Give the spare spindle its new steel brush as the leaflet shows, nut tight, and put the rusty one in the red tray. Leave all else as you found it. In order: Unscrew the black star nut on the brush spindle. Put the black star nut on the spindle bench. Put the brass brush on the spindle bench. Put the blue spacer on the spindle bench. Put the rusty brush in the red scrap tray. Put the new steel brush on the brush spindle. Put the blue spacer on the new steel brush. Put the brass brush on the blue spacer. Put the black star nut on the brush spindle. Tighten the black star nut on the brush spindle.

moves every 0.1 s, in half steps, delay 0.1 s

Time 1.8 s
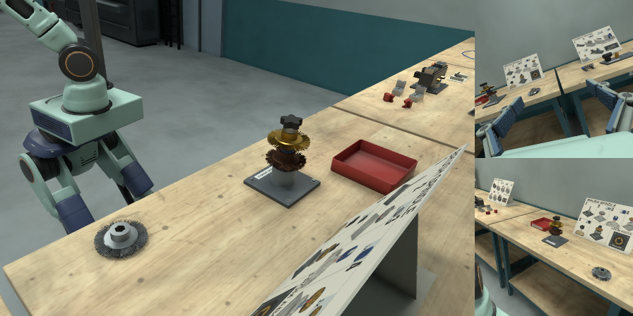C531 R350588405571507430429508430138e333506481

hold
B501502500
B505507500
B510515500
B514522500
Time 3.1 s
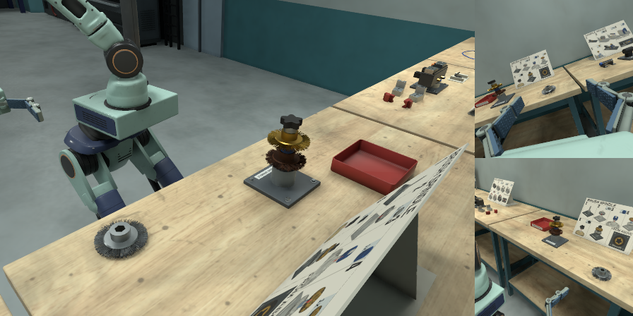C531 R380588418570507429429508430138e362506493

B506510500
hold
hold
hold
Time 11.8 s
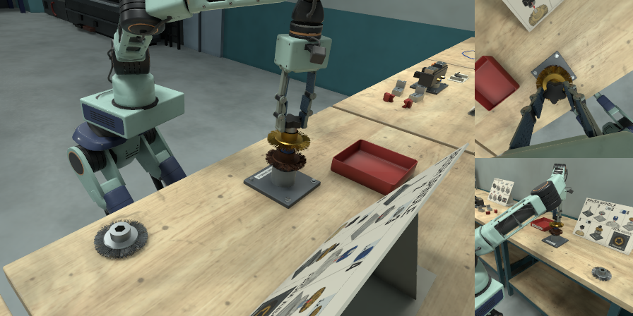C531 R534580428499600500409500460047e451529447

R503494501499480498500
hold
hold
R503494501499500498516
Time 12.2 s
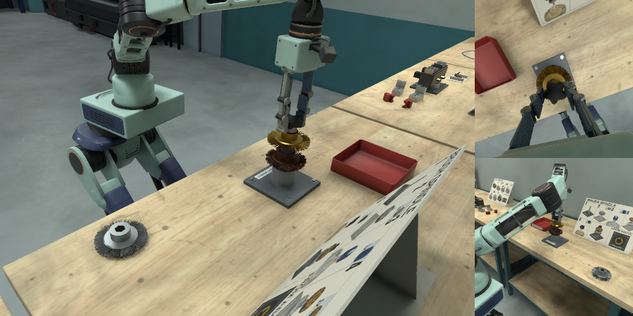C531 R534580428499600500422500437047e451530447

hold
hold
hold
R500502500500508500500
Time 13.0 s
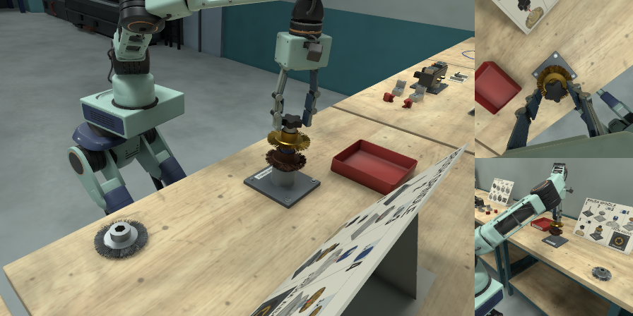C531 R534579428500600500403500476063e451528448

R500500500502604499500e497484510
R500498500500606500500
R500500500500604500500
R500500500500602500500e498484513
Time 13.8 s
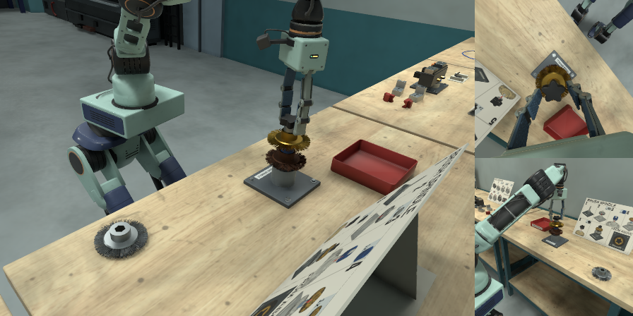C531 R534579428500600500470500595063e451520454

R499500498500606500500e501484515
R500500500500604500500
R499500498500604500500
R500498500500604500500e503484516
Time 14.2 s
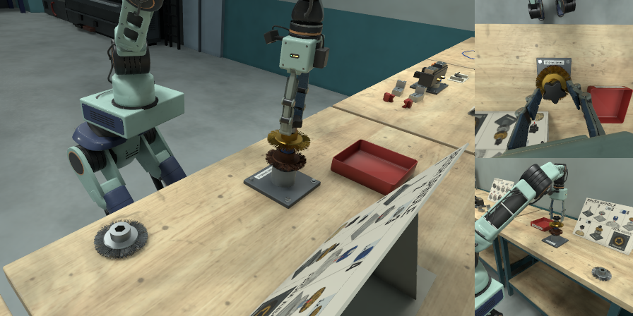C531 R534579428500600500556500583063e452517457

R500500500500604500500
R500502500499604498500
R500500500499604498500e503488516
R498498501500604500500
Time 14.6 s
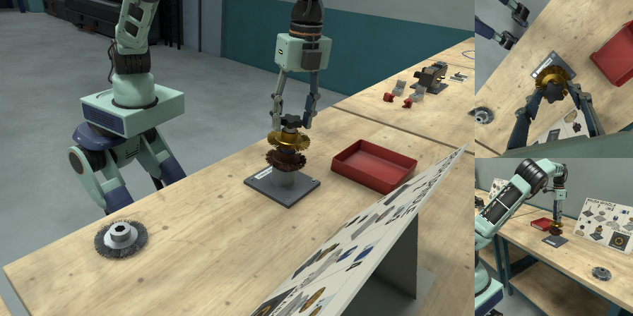C531 R534579428500600500599500517063e453513461

R499500498500602500500
R500500500500606500500
R500500500500604500500e505492513
R499500498499602498500
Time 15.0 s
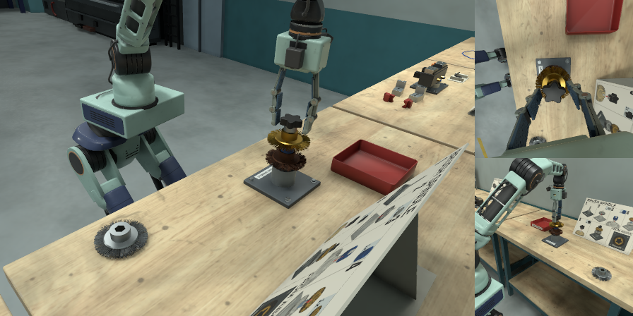C531 R534579428499600500581500441063e455510466

R499500498499602498500
R500500500500604500500
R500500500500604500500e509494514
R499500498500596500460
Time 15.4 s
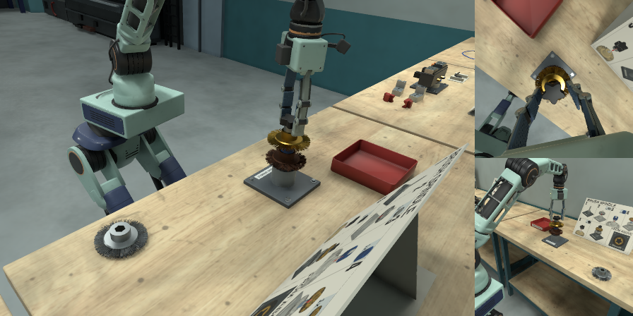C531 R534579428500600500514500401063e456508469

R499500498500564500460
R503500501500530500460
R500500500500510500460
R500500500499502498490
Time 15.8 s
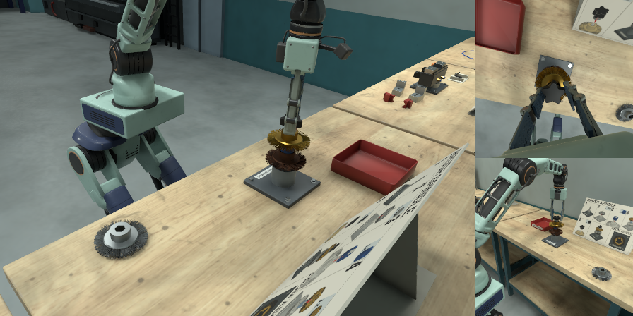C531 R534579427500600500473500404047e458507471

R500500500500500500490
R500500500500500500490
hold
hold
R500500500500454500500
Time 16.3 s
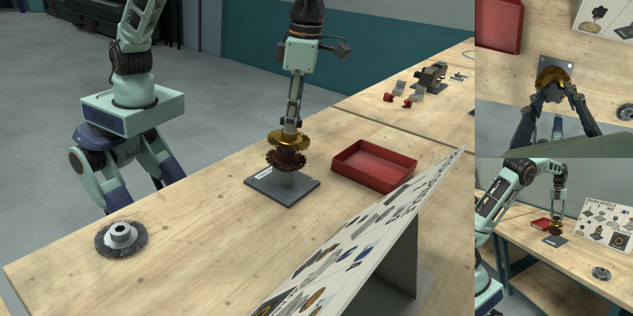C531 R534579427500600500473500404047e458507471

R500500500500410500500
R500500500500394500500e488510479
R500500500500394500500
R500500500500396500500
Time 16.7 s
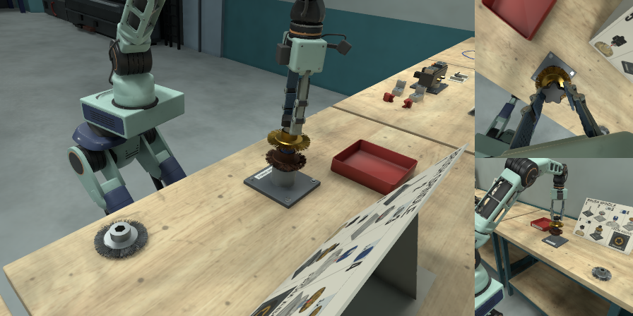C531 R534579427500600500516500401047e456508469

R500500500500396500500
R501500502500396500500e491512480
R501500502500394500500
R501500502500394500500
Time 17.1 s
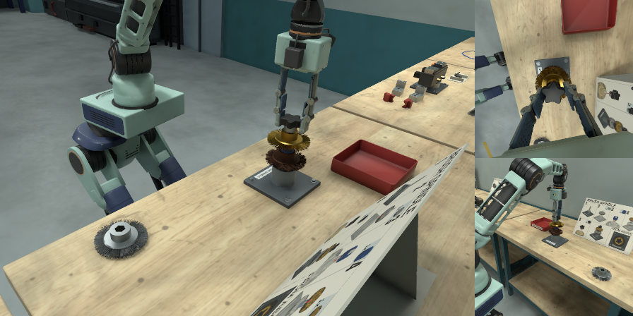C531 R534579428500600500583500444047e454511465

R501500502500392500500e493514479
R501500502500396500500
R501500502500396500500
R501500502500394500500e493516481
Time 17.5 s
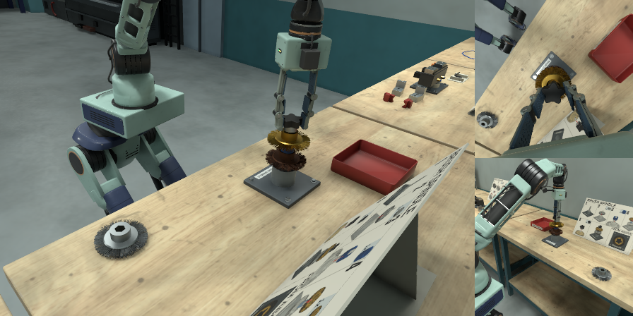C531 R534579428500600500595500531047e452513461

R501498502498394501500
R501498502498392501500
R501498502498396501500e495518480
R500498500498396501500
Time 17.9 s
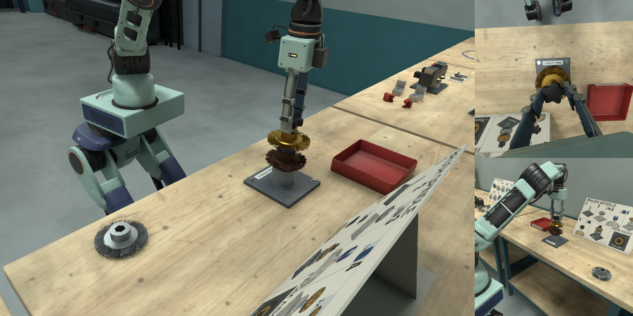C531 R533579428500600500543500590047e451516457

R501498502498394501500
R501498502498392501500
R501498502497396499500e498518482
R501496502499396498500
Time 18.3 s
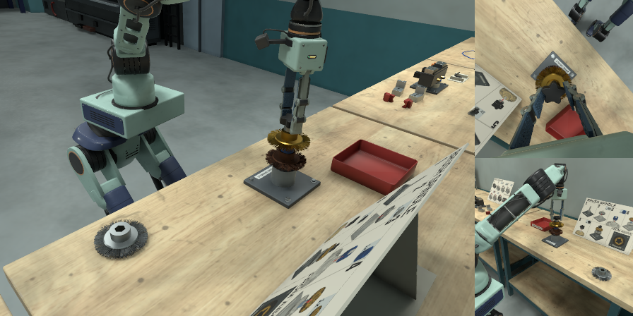C531 R533579428500600500464500593047e450520453

R500496500499396498500
R501496502499394498500e497516486
R501496502499396498500
R501496502499396498500
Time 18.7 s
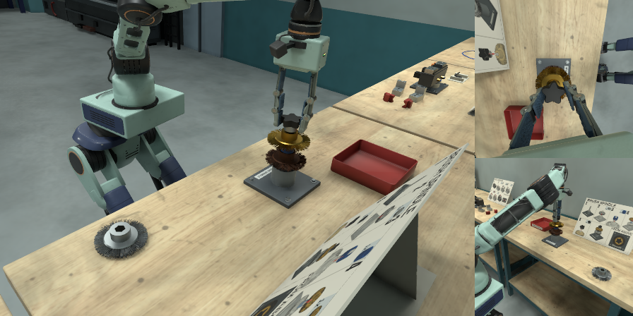C531 R533579428500600500408499538047e450525450

R500496500499396498500e497520486
R500496500499396498500
R501496502499400498500
R501496502499440498500
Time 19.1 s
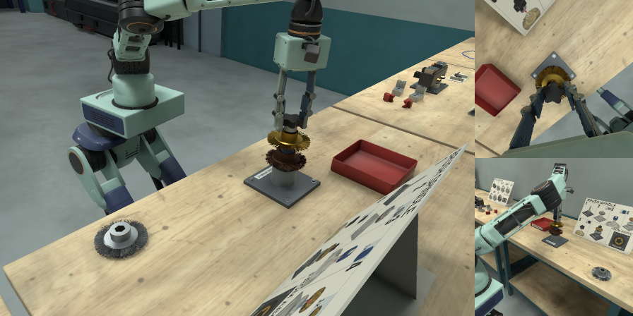C531 R533579427500600500408500460047e450529447

R501496502500478500500
hold
hold
R499496503500500500516
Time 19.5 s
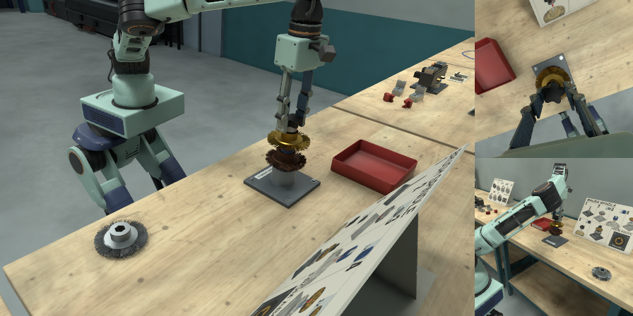C531 R533579427500600500422500437047e450529447

hold
hold
hold
R499502498500508500500
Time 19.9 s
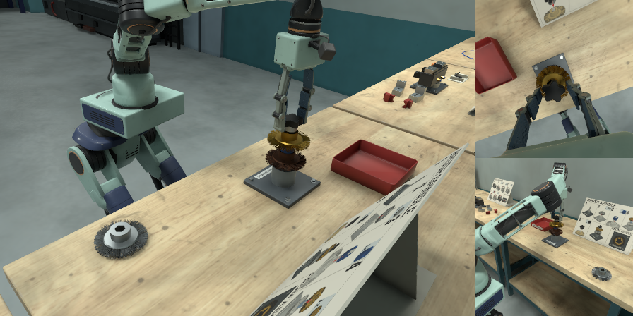C531 R533579428500600500422500437063e450529447

R499500498500544500500e498500501
R500500500500584500500
R501502502502600499500
R501500502500604500500e497484510
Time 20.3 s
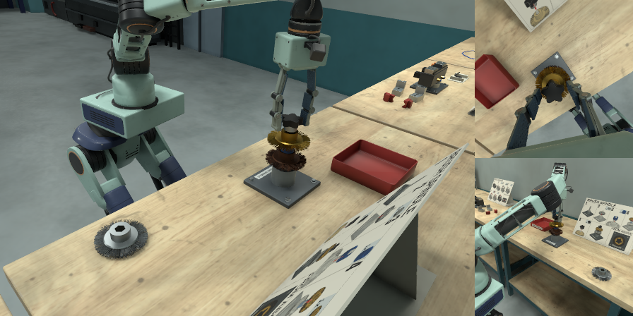C531 R533579428500600500406500466063e450528448

R500500500500604500500
R502500499500604500500
R500500500500604500500e500484513
R500500500499604498500
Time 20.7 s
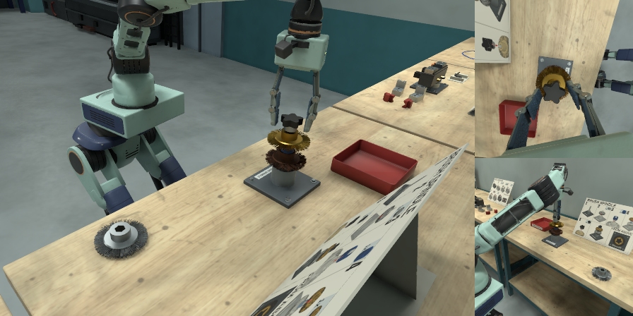C531 R533579428500600500406500535063e450524450

R500500500501606497500
R501498502502604499500e503484514
R500500500500606500500
R500500500500602500500
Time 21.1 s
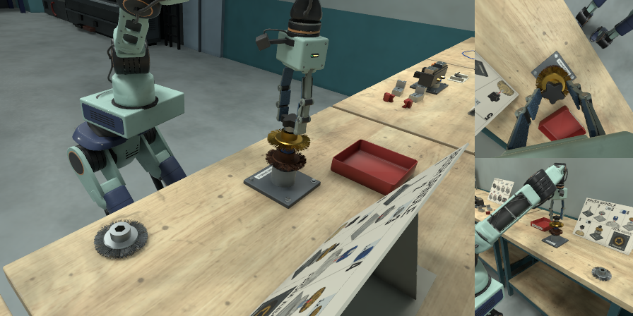C531 R533579428500600500470500595063e450520453

R500500500500604500500e505488513
R500500500500604500500
R500500500502602499500
R501498502501604497500
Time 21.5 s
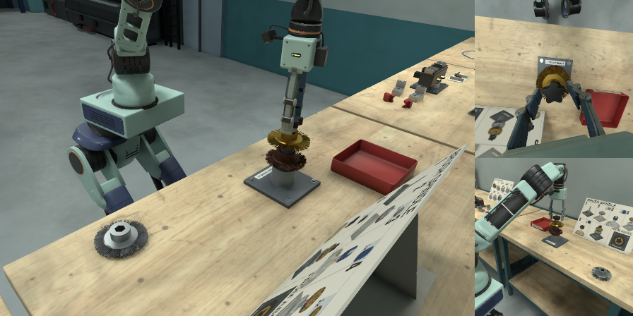C531 R533579428500600500548500588063e451516457

R500500500500606500500e503486516
R501500502500604500500
R502500499500606500500
R500500500500604500500e506490517
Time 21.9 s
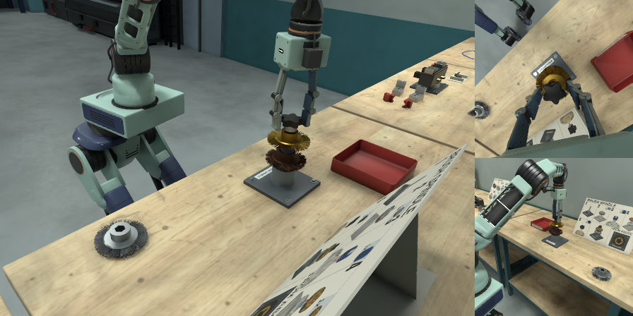C531 R534579428500600500596500527063e452513461

R500500500500602500500
R500500500500604500500
R501500502499604498500
R500500500499604498500e505490515
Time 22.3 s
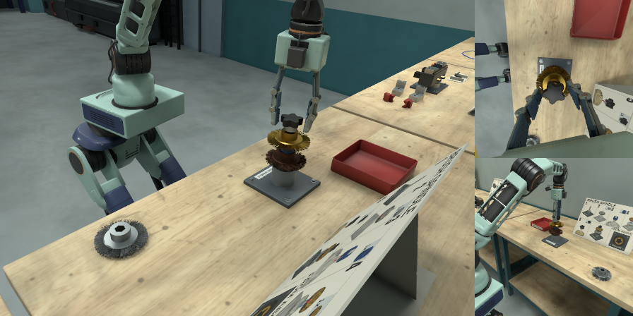C531 R534579428500600500586500449063e454510465

R500500500500606500500
R500500500500604500500
R501500502500604500500
R500500500500598500460e506494511
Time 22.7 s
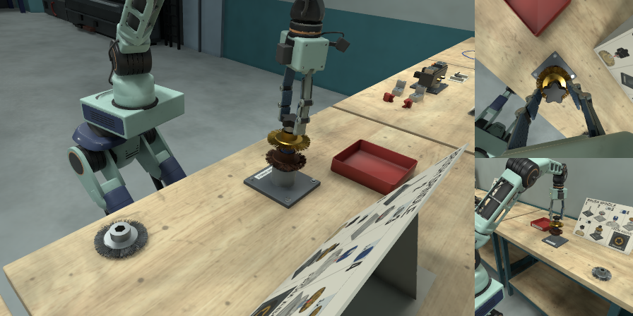C531 R534579428500600500524500403063e456508469

R501500497500566500460
R499500498500530500460
R500500500500510500460
R500500500500502500490
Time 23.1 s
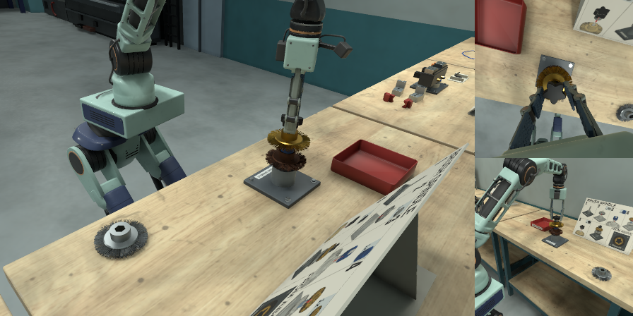C531 R534579428500600500473500404048e457507471

R500500500500500500490
R500500500500500500490
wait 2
R498500501500454500500
R498500501500410500500
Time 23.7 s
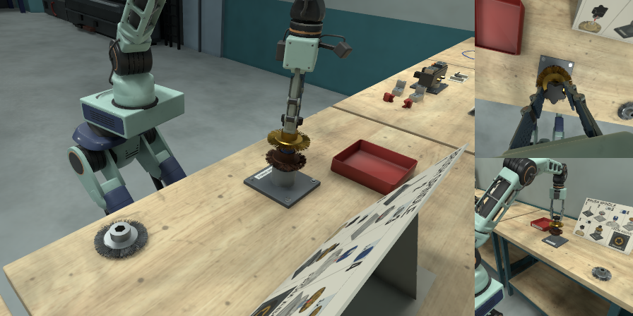C531 R534579428500600500472500404047e457507471

R498500501500394500500e487508481
R498500501500396500500
R497500499500396500500
R497500499500394500500
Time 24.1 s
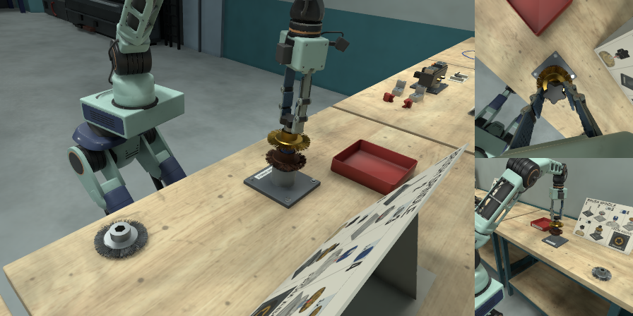C531 R533579428500600500535500406047e455508468

R499500498500396500500e488512479
R499500498500396500500
R499500498500394500500
R499500498500392500500e491516480
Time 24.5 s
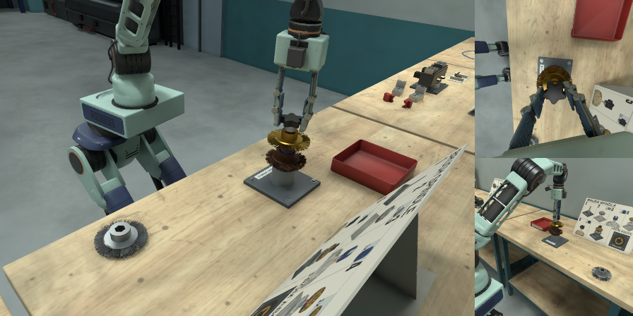C531 R533579428500600500592500460047e453511464

R499500498500394500500
R501500497500396500500
R501500497500394500500e495518479
R501500497500394500500
